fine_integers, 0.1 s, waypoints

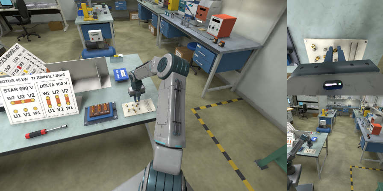R 609 -202 42, 4 -1 -100, -16 -99 0, 14. Base. Camera -5 107 722, 63 -38 -68, -51 -86 0
60884,-20167,4233,31243,-2471,610,1381,0,0,0

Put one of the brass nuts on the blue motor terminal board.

58955,-19915,5453,30911,-2722,3218,0,23,-1,0
